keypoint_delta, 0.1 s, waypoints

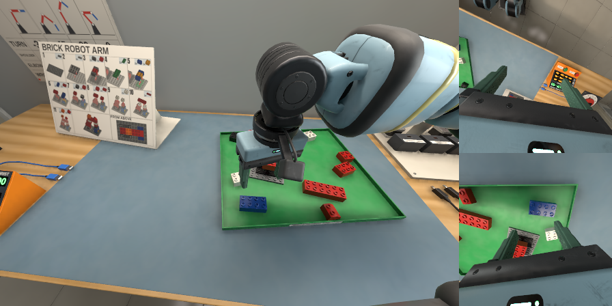R 71 280 201, 0 100 1, -96 0 -28, 73. L -364 44 57, 0 100 0, -100 0 -9, 110. Base. Head -5 45. Camera 363, 0 71 70, 100 0 0

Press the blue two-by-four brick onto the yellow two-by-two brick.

R487502476505500471498500529 L500500500 B500500500 E502499
